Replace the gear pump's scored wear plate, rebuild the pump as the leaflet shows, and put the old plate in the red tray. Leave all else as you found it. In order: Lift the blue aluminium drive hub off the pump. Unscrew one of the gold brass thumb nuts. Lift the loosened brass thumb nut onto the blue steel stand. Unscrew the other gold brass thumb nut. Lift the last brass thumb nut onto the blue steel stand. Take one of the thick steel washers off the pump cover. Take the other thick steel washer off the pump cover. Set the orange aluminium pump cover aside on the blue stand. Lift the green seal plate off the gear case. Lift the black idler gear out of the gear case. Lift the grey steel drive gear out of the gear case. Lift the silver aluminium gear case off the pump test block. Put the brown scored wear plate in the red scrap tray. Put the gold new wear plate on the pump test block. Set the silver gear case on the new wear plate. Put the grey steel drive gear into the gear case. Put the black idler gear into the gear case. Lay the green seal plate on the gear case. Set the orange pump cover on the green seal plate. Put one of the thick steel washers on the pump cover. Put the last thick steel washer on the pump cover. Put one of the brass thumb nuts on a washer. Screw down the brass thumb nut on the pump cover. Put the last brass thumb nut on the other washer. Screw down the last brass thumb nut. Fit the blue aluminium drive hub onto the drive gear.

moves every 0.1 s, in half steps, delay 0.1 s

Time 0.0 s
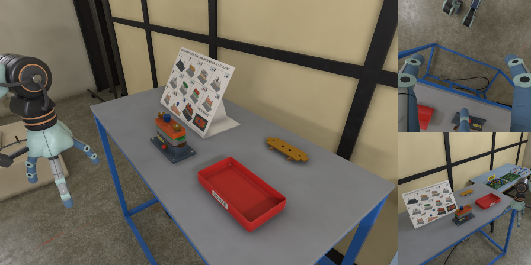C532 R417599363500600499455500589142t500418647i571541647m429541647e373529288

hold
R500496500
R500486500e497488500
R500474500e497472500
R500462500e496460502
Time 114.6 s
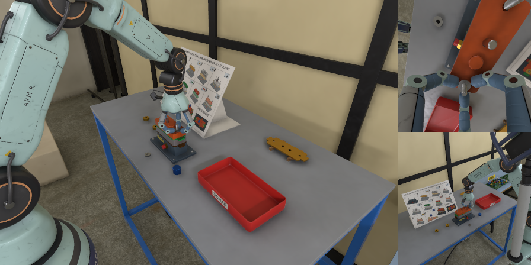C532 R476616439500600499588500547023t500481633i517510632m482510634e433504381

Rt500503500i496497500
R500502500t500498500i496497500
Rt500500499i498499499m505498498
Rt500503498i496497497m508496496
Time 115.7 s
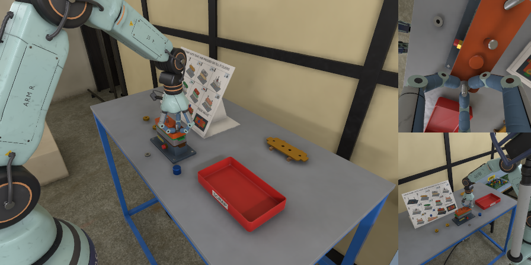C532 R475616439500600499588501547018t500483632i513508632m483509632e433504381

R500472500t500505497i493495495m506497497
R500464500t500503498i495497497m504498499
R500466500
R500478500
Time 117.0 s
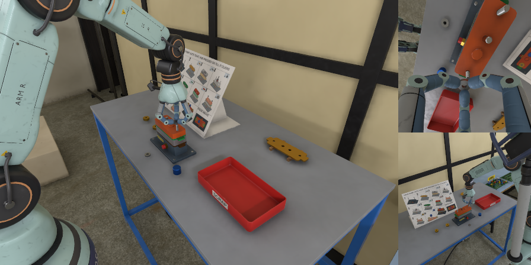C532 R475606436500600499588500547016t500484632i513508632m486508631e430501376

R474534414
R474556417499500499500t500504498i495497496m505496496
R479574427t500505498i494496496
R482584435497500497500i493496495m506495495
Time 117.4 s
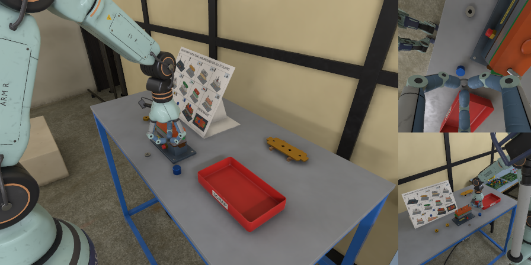C532 R468618416501600499588499547015t500484632i513507632m485508631e427496368

R483588442t500506497
R483586451
R488572466
R495558482
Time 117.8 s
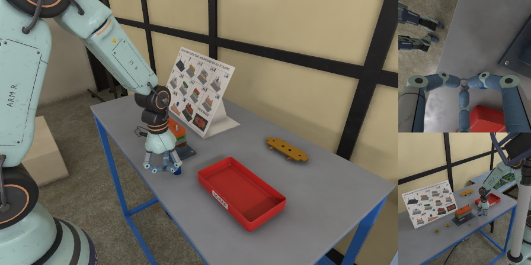C532 R465636406502600498588499547015t500484633i513507632m485508631e432500372

R498538493
R500522500t500504497i495497496m505497496
R500510500t500501499i498499499m502499499
Rt500499500i501500500m499500500
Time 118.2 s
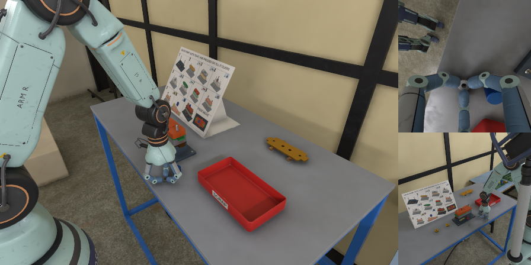C532 R465641405502600498588499547016t500484632i513507632m485508631e436502374

Rt500496501i503502500m497501500
Rt500494501i505503500m495503500
Rt500491501i510506501m491506501
Rt500492501i508505501m495504501
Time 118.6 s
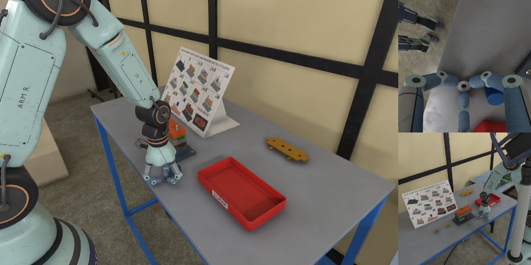C532 R465641405502600498588499547026t500478632i518510632m481510631e436502375

Rt500493500
Ri502501500
Rt500497500
Rt500495501i499500500
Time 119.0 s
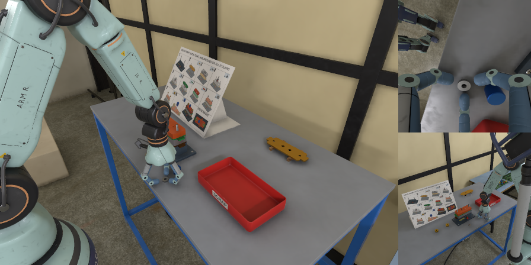C532 R465641405502600498588499547037t500472632i522513632m478513632e436502374

Rt500499500i496498498m504498498
Rt500505498i492496497m507496497
Rt500508497i492495496m508495496
Rm506497497
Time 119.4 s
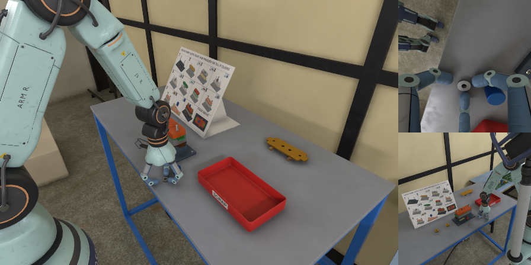C532 R465641405502600498588499547026t500474631i516510630m484509630e436502375

Rt500500502i506503503m494504503
hold
Rt500497502
hold
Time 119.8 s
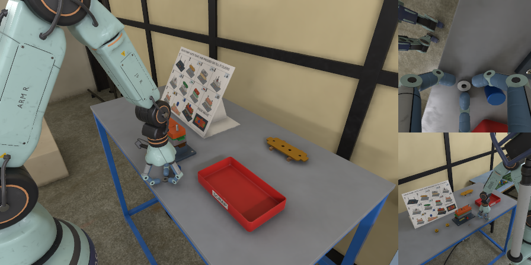C532 R465641405502600498588499547033t500475632i521512632m479513632e436502375

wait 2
Rt500498500i503502500m498501500
Ri504502500
Ri504502500
Ri503502500
hold
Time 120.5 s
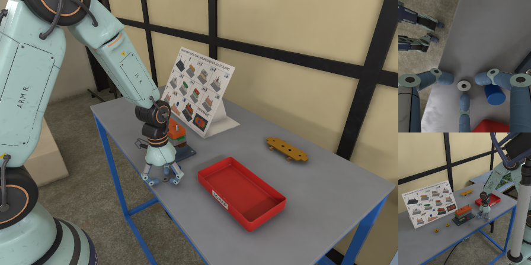C532 R465641405502600498588499547041t500472632i526515632m476514632e436502374

Ri501501501
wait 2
R500492500i500500501
R500482500
R500470500i499499500
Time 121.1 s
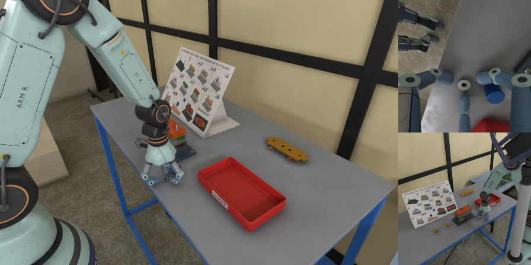C532 R465640405502600498588499547041t500472632i526515633m476514632e435502374

R500462500
R500464500
R500476500
hold
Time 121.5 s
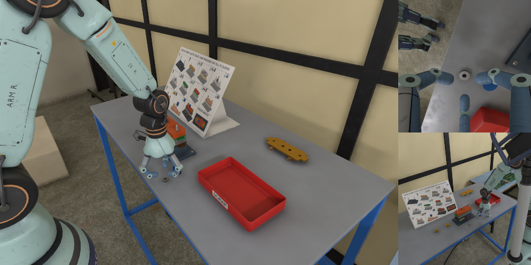C532 R465633405502600498588499547040t500472632i525514633m476514632e431499370

R500498500
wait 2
Rt500500501
Rt500494506i505503505m494503506
Rt500478514i519511513m480511514
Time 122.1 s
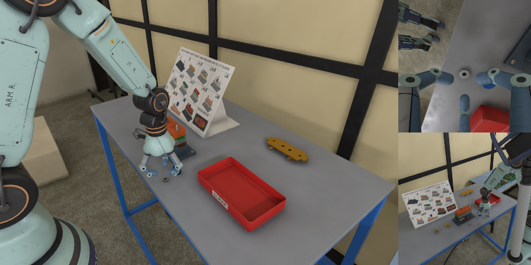C532 R465632405502600498588499547040t500472632i525514633m476514632e430498369

Rt500461515i531518515m468518515
Rt500458508i536521509m464521509
Rt500469500i529517501m471517501
Rt500483498
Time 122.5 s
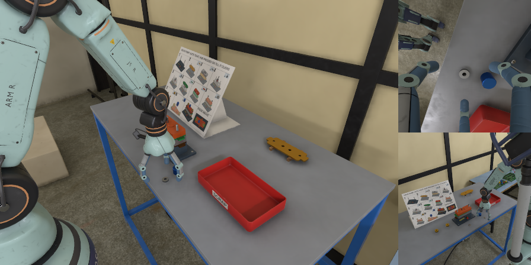C532 R465632405502600498588499547122t500430649i560534649m440534649e430498369

hold
Rt500497499
R499498501t500505500i495498500m504498500
R500486506t500513500i490494500m510494500
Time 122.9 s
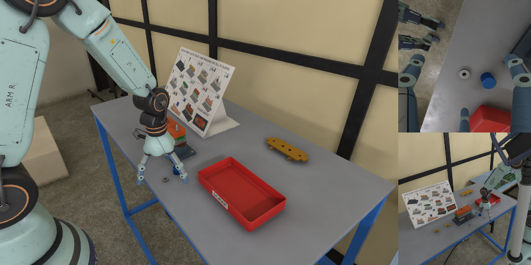C532 R465632405502600498588499547142t500418647i571541647m430541647e430498369

R500470508t500513500i490494500
R500444514500498500500t500510499i491495499m508495499
R502420521t500506499i491495499m508495499
R503406528500498500500t500504500i491495500m509495500
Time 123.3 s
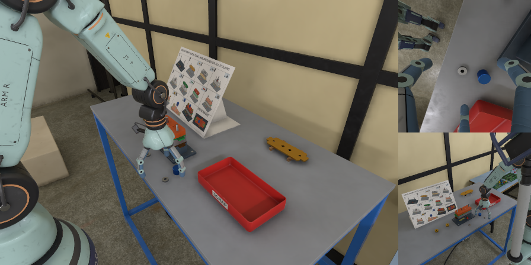C532 R465623407502600498588499547118t500433647i558533647m441534647e425495364

R502406538499498501500t500505500i490494500m510495500
R507430565500496503500t500506500i496497500m509495500
R510456593501494501500t500508500i496498500m504498500
R511476607501494501500t500508500i496498500m504498500
